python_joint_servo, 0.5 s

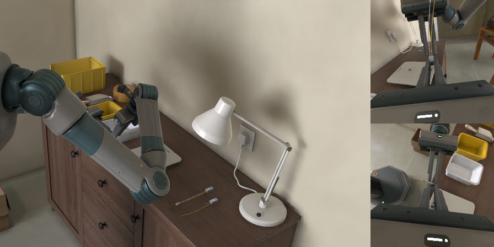R joints -1 46 14 127 77 -96 148, 454 -358 144, 27 47 -84, 87 -50 0, 12. L joints 50 -6 -72 58 -57 60 -88, 467 -335 112, -49 -84 -22, -86 50 0, 12. Torso joints 770. Camera -1080 -758 1114, 86 8 -50, 14 -99 8
right.servo_j([-0.013, 0.808, 0.248, 2.218, 1.343, -1.677, 2.581])
right.gripper.move(0.012)
left.servo_j([0.879, -0.113, -1.262, 1.005, -0.987, 1.052, -1.542])
left.gripper.move(0.012)
torso.move(0.770)

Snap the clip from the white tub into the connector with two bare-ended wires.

right.servo_j([-0.016, 0.808, 0.260, 2.212, 1.360, -1.677, 2.577])
right.gripper.move(0.000)
left.servo_j([0.878, -0.113, -1.261, 1.004, -0.987, 1.052, -1.544])
left.gripper.move(0.000)
